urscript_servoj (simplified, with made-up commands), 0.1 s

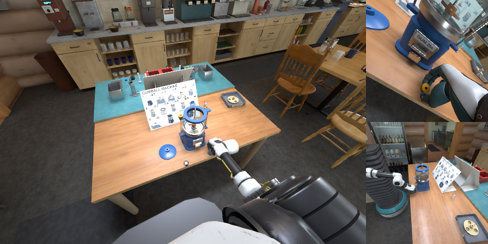R joints 0 23 73 27 -37 -5, 416 -413 17, 0 0 -100, 100 -7 0, 22, tips 15 28 124, 24 66 125, 6 66 125, -10 40 65, -22 39 59. Torso joints 459. Base. Head -25 48. Camera 62 -38 839, 61 -28 -74, -42 -91 0
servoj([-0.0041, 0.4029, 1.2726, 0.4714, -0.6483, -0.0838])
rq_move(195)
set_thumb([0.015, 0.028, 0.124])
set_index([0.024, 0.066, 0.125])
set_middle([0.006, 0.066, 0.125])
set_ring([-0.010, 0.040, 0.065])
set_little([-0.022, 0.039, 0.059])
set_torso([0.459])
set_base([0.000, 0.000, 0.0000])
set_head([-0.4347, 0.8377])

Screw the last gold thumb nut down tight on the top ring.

rq_move(245)
set_thumb([0.016, 0.045, 0.119])
set_index([0.022, 0.055, 0.123])
set_middle([0.006, 0.057, 0.123])
set_ring([-0.010, 0.040, 0.063])
set_little([-0.021, 0.039, 0.057])
set_base([0.000, 0.000, -0.0001])
set_head([-0.4321, 0.8389])
